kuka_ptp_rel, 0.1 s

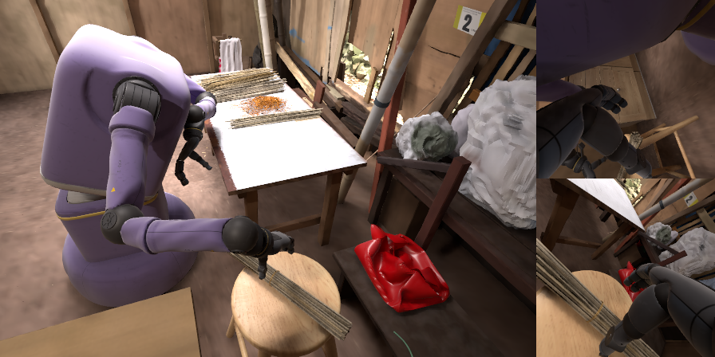R joints -1 52 51 91 84 -77 -64, 462 -633 559, 9 -14 -99, 85 52 1, 83, tips 17 -11 104, 26 92 107, 7 92 107. L joints 76 -10 -88 107 50 -57 -53, 323 -235 579, 33 -56 -76, 86 51 0, 83, tips 17 11 104, 26 -92 107, 7 -92 107. Torso joints 5. Camera 298 -1063 1187, 25 74 -62, 95 -32 0

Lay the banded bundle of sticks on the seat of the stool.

R: PTP_REL {A1 -0.03, A2 0.41, A3 0.66, A4 0.09, A5 0.21, A6 -0.67, A7 0.36}
